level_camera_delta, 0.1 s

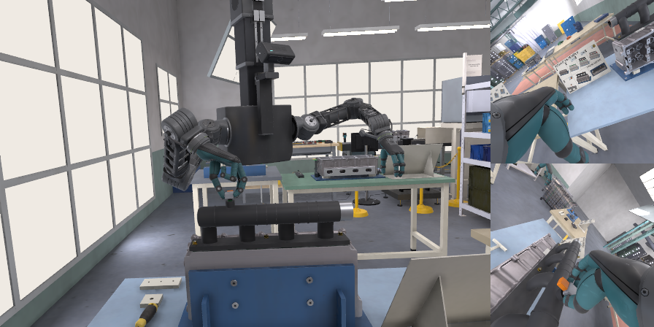R -50 185 872, 9 97 -24, 100 -10 -1, 18, tips 16 30 124, 23 63 125, 6 63 125, -10 43 55. L 580 235 1372, -1 100 0, -21 0 98, 80, tips 15 1 124, 23 -95 125, 6 -95 126, -10 -40 66. Base. Camera 583, -1 12 99, 100 5 0

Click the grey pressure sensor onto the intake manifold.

R500502500500500500485t501528489i498485495m500486494r500500500 L500500500500500500499t500500500i500500500m500500500r500500500 B500500500
